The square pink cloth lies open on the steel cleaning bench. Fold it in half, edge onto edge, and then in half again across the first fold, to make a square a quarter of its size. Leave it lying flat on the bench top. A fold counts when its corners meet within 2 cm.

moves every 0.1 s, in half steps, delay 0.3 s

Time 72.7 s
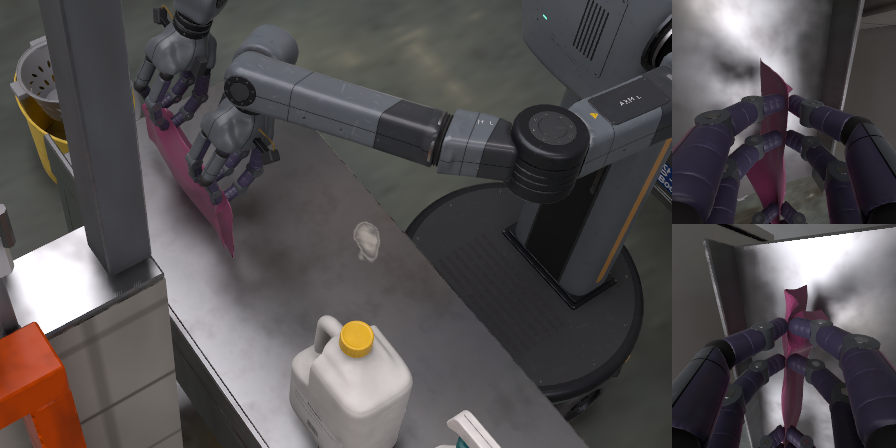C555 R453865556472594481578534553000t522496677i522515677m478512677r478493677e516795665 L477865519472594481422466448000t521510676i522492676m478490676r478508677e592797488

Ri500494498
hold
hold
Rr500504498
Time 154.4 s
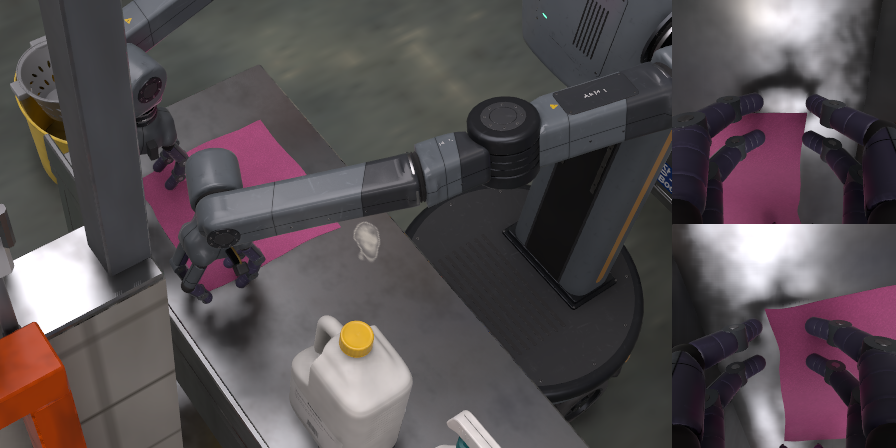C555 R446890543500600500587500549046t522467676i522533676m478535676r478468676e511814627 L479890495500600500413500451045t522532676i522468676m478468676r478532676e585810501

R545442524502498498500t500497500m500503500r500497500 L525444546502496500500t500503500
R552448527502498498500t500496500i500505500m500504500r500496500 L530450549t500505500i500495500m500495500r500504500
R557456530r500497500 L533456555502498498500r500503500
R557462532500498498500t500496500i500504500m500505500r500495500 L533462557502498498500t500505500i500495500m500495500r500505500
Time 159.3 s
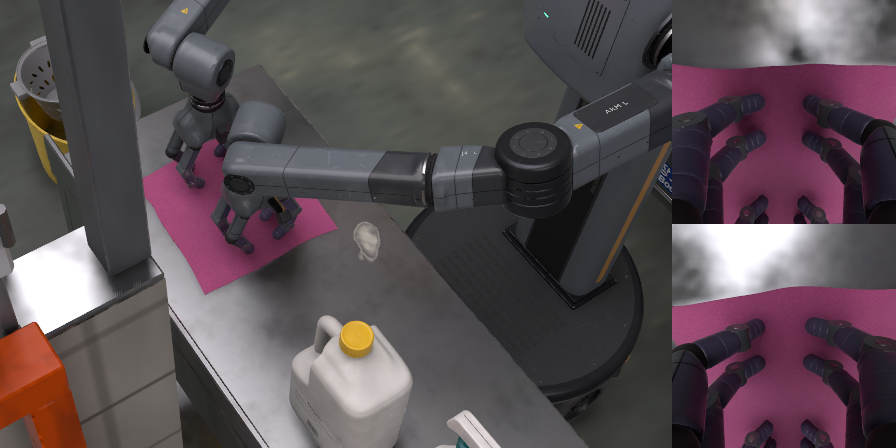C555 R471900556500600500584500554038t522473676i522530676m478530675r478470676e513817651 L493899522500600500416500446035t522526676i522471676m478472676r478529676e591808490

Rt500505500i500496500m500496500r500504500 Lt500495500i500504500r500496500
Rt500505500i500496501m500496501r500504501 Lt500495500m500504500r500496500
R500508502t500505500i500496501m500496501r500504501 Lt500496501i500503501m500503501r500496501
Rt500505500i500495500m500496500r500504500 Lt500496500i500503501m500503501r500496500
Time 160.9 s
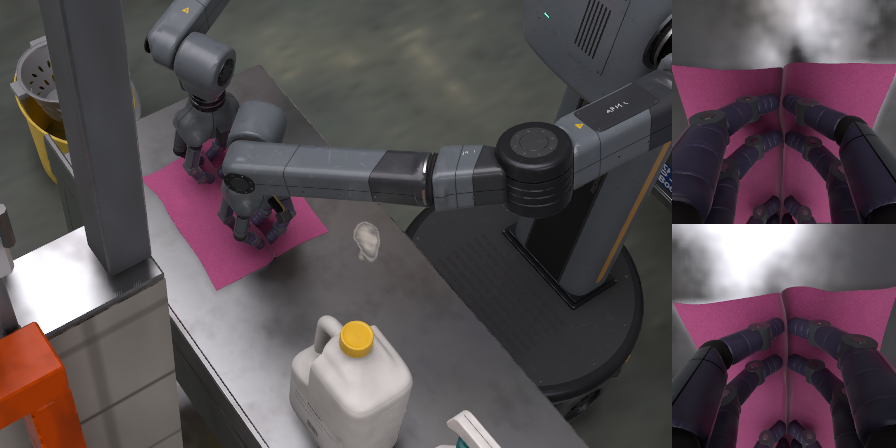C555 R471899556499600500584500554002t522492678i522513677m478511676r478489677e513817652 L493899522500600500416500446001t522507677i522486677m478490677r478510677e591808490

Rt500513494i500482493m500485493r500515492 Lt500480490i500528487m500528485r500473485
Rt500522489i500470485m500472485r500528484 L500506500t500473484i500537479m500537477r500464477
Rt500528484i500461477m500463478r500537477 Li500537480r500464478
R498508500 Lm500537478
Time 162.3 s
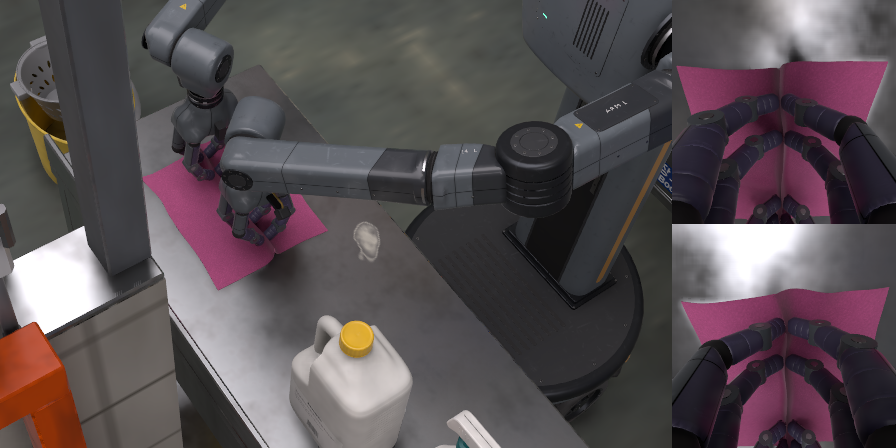C555 R471894556500600500584500554000t522494677i522513676m478510676r478491676e513815653 L493893521501600500416501446000t522505676i522486676m478490676r478509676e591805489

R486432490 L488432490
R486432490 L486432490
R489446494 L489446494
R493464495 L493464495
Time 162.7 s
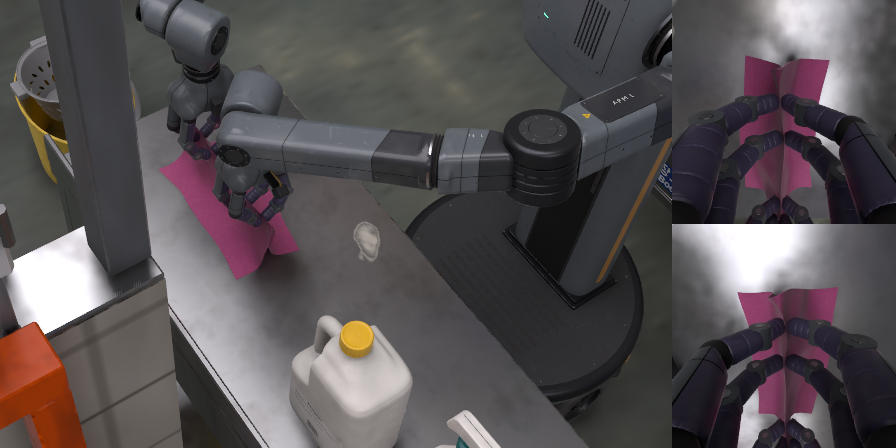C555 R469878554500600499584500554000t522494677i522513676m478510676r478491676e512810651 L491878520500600500416500446000t522505676i522486676m478490676r478509676e591798489

R497484496 L498484498
hold
Rm500464479
hold
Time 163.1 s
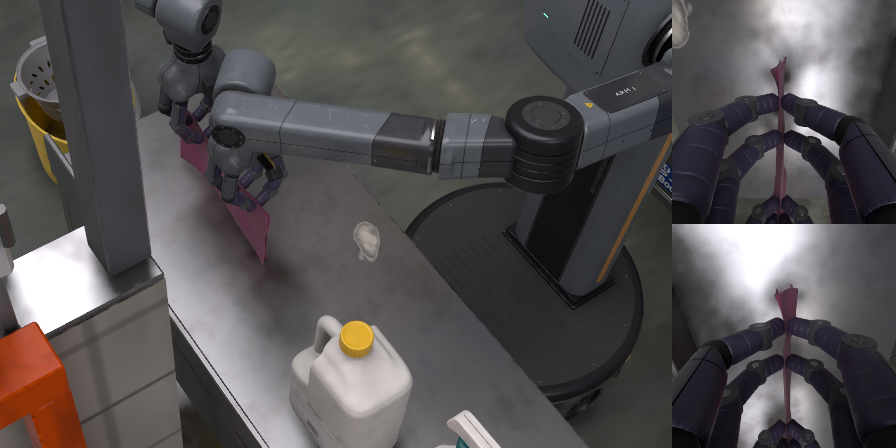C555 R467868553500600499584500554000t522494677i522513676m478510676r478491676e512808649 L489868519500600500416500446000t522505676i522486676m478490676r478509676e591795491

L500500500
hold
hold
hold
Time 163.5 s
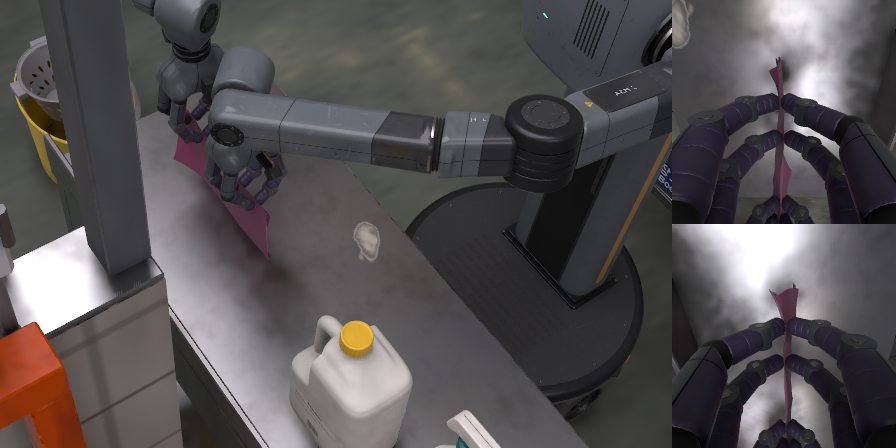C555 R467868553500600500584500554000t522494677i522513676m478510676r478491676e511808649 L489867519500600500416500446000t522505676i522486676m478490676r478509676e590794491

hold
hold
hold
hold
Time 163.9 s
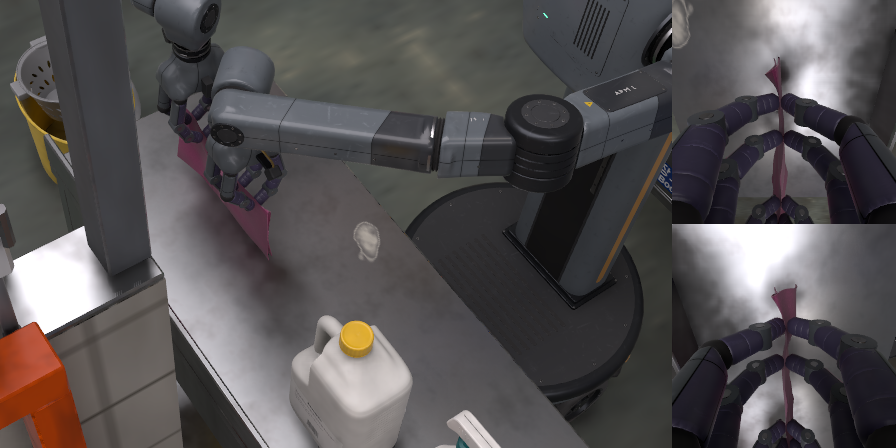C555 R467868553500600500584500554000t522494677i522513676m478510676r478491676e511808649 L488867519500600500416500446000t522505676i522486676m478490676r478509676e590795491

hold
hold
hold
hold
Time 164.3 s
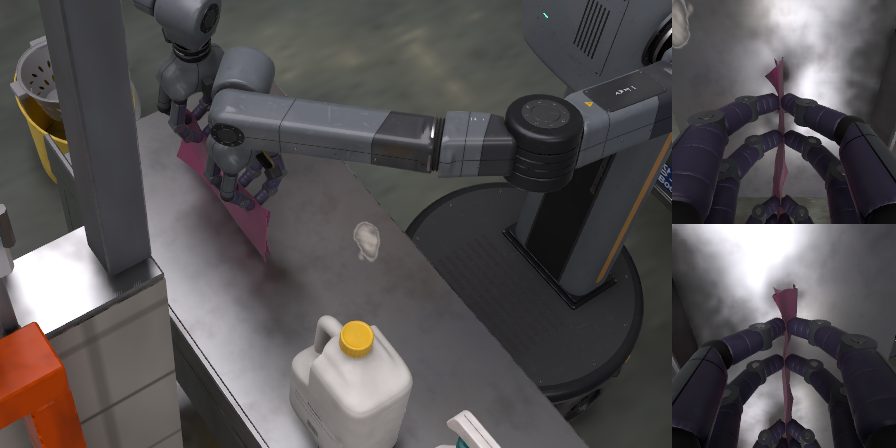C555 R467868553500600500584500554000t522494677i522513676m478510676r478491676e511808649 L489867519500600500416500446000t522505676i522486676m478490676r478509676e590795491

R500498500
hold
hold
hold
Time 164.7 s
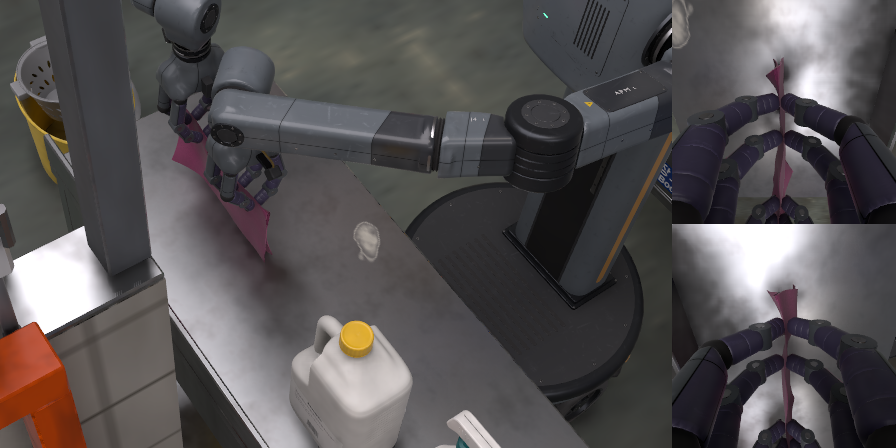C555 R467868553500600500584500554000t522494677i522513676m478510676r478491676e511808649 L489867519500600500416500446000t522505676i522486676m478490676r478509676e590795491

hold
hold
hold
hold
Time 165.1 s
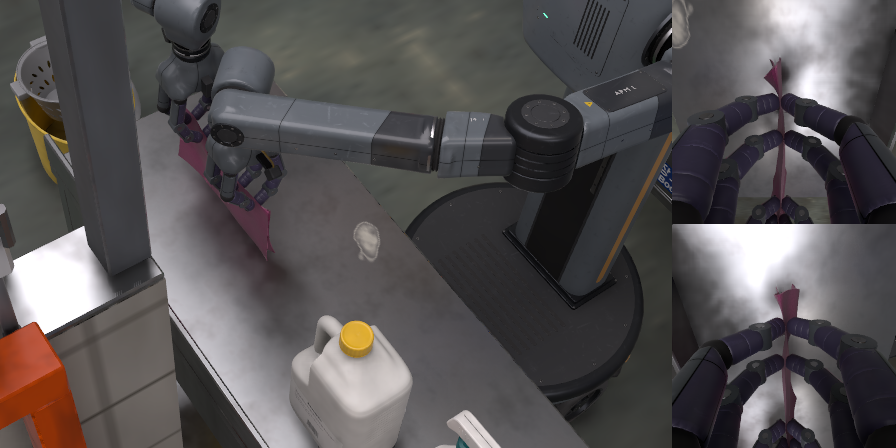C555 R467867553500600500584500554000t522494677i522513676m478510676r478491676e511808649 L489867519500600500416500446000t522505676i522486676m478490676r478509676e590795491

hold
R514510510496500509500r500537478 L514510510495500507500
R530520521491500516500 L530520519489500516500
R545528530489500518500 L544530528488502521500
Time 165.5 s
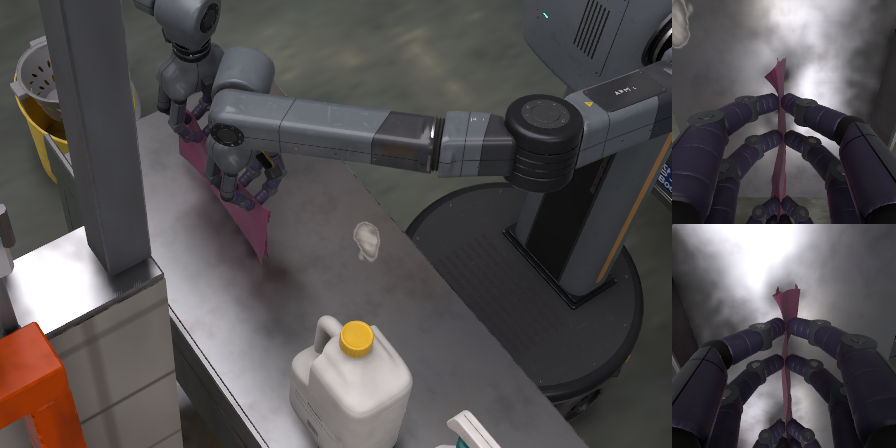C555 R467867553500600500584500554000t522493677i522513676m478510676r478491676e511808649 L489867519500600500416500446000t522505676i522486676m478490676r478509676e590795491

R551536533488500521500 L551536531488502521500
R549546531486500521500 L551546531487500519500
R542552529485500519500 L544552528487500519500
R540554529487500519500 L542556527487500519500
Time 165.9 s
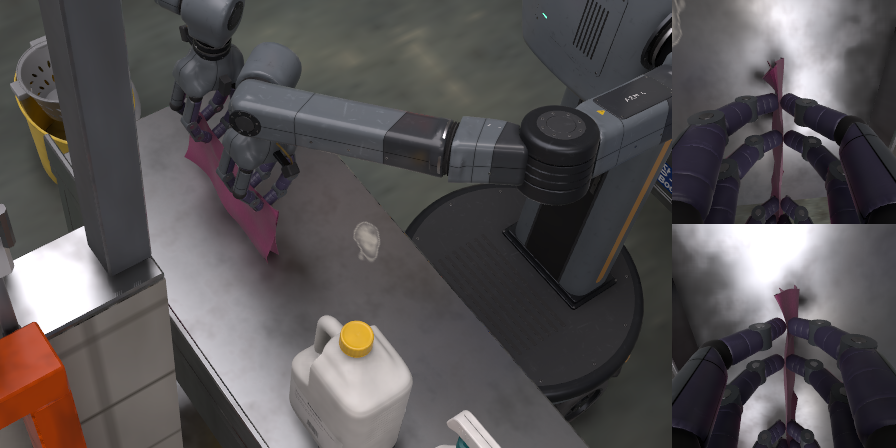C555 R473873557488599493583514554000t522493677i522512676m478510676r478491676e516809664 L495873523488599493416486447000t522505676i522486676m478490676r478509676e598791481

R542554529487500519500 L542554527487500519500
R545552530487500519500 L546550528487500519500
R547548532487500519500 L548548529486500521500e496482509
R545544532486500521500 L546544530486500521500
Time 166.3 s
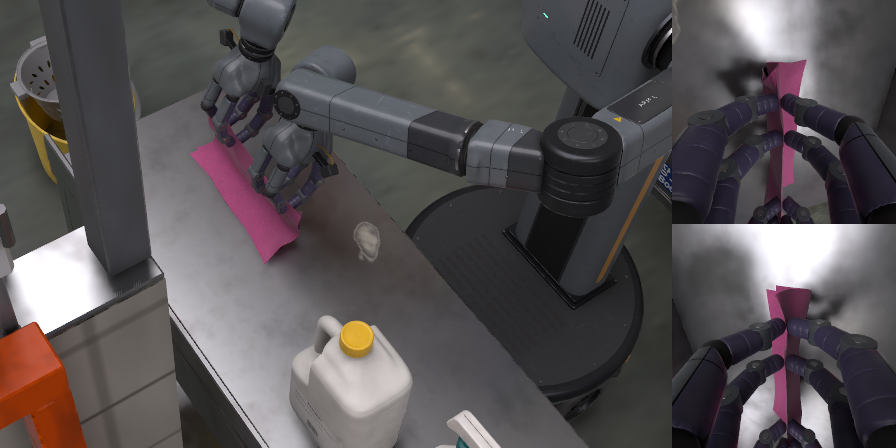C555 R482884563473595483580532551000t522493677i522512676m478510676r478491677e523810679 L504884529473595483420468449000t522505676i522486676m478490676r478509676e602789477

R540538529486500521500 L542536527487500519500
R531528523489500516500 L530526521489500516500
R521518514492500514500t500527485i500463479m500466480r500537478 L521520512490500512500i500536480m500536479r500464478
R509508506495500507500t500518490i500473486m500476487r500526485 L511510506493498507500t500484490i500527487m500525486r500474485
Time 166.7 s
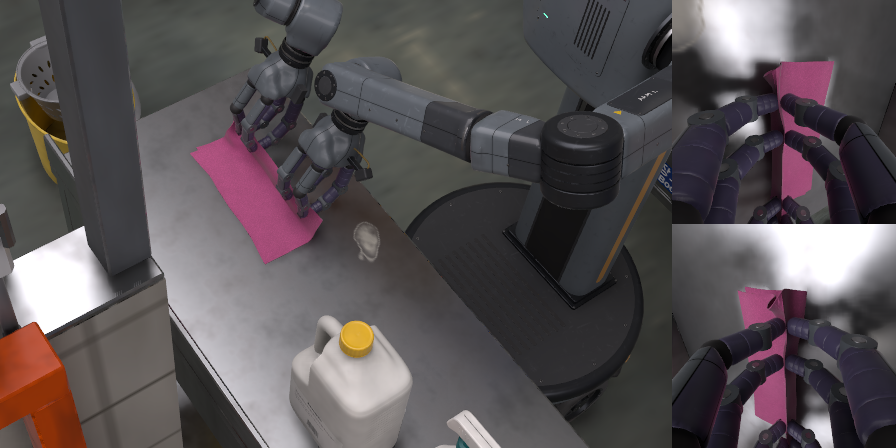C555 R492894569458587474573549547000t522493677i522512676m478509676r478490677e531810690 L514894535458587474427451453000t522505676i522486676m478490676r478509676e600786480

Rt500500496i500493495m500496496r500505495 Lt500502497i500508496m500505496r500495495
R500500500500500500500t500487499i500508500m500510500r500490499 Lt500515499i500494500m500490500r500510499
R500500500t500486500i500511501m500513501r500487500 Lt500516500i500490501m500487501r500512500
Rt500487501i500513502m500514502r500487501 Lt500514501i500488502m500486502r500513501
